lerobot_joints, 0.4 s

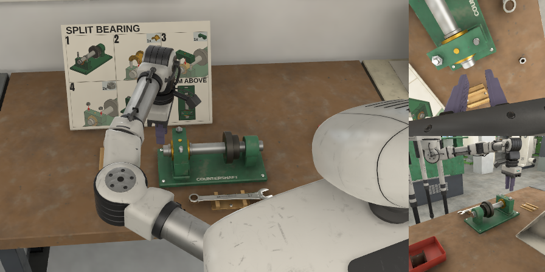R joints -45 96 86 81 -95 -95 83, 828 51 1024, 0 0 -100, -88 48 0, 28. Torso joints 689. Camera -80 343 1908, 67 -30 -68, -39 -92 3
{"j1.pos": -45.5, "j2.pos": 96.2, "j3.pos": 85.7, "j4.pos": 80.7, "j5.pos": -95.2, "j6.pos": -95.2, "j7.pos": 83.3, "grip.pos": 25, "t1.pos": 688.8}

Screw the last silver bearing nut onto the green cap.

{"j1.pos": -51.9, "j2.pos": 95.7, "j3.pos": 86.3, "j4.pos": 86.5, "j5.pos": -95.2, "j6.pos": -94.1, "j7.pos": 68.1, "grip.pos": 25, "t1.pos": 689.9}
